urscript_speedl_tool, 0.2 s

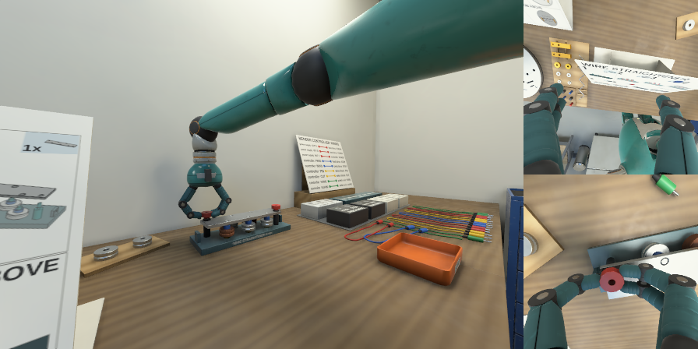R -149 135 465, 1 100 1, 88 -1 47, 21, tips 0 -20 128, 12 18 130, -12 18 129. L -464 -176 8, 0 100 0, 75 0 66, 126, tips 0 75 145, 12 -74 147, -12 -74 147. Base. Head -41 2. Camera 200, 0 4 100, 100 0 0

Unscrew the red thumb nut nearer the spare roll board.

speedl(in_tool([0.000, 0.000, 0.000, 0.00, -0.02, -2.23]), a=5) # right
rq_move(244) # right
set_thumb([0.000, 0.009, -0.003]) # right
set_index([0.000, -0.006, 0.003]) # right
set_middle([0.000, -0.006, 0.001]) # right
speedl(in_tool([0.000, 0.000, 0.000, 0.00, 0.00, 0.00]), a=5) # left
rq_move(0) # left
set_thumb([0.000, 0.000, 0.000]) # left
set_index([0.000, 0.000, 0.000]) # left
set_middle([0.000, 0.000, 0.000]) # left
set_base([0.000, 0.000, 0.00])
set_head([0.00, 0.00])
